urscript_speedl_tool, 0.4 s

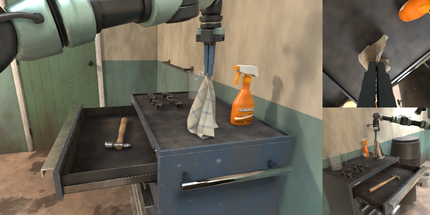R 160 92 693, 6 100 8, 84 -1 -54, 2. Camera 405, 0 30 95, 100 -2 0

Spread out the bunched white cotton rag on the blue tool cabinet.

speedl(in_tool([0.097, -0.050, 0.140, -0.03, 0.34, 0.00]), a=5)
rq_move(254)
